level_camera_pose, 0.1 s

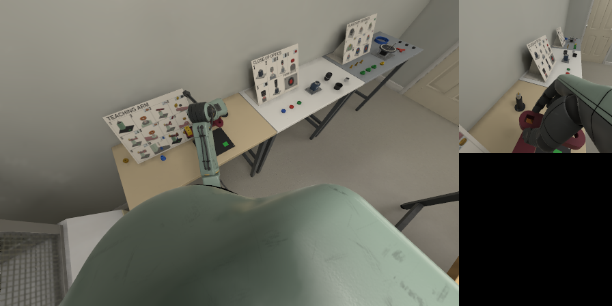R -97 586 582, -34 84 43, 79 1 61, 19, tips 21 29 148, 21 81 150, 8 54 76, -13 52 68. Base. Head -34 60. Camera 830, 0 87 50, 100 0 0
R476646396466584543579501561019t500500500i500500500m500500500r500500500 B500500500 E500500

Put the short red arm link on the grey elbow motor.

R482649400471584547585500553004t503530491i504472490 E501500
